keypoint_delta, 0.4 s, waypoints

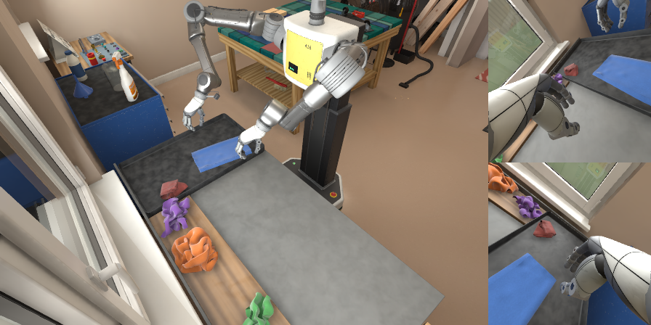R -301 878 1127, 0 100 0, -81 0 -59, 30, tips 15 28 134, 25 74 135, 7 74 135, -11 74 132. L -35 855 896, 2 100 1, 98 -2 18, 40, tips 14 -23 134, 25 -79 136, 7 -78 135, -11 -79 131. Base. Camera 1061, -5 72 70, 100 7 0

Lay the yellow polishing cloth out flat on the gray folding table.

R500500500504500502497500497t500499501m500500500 L506491438491500511509499485t500500500i500501500m500500500 B500500500
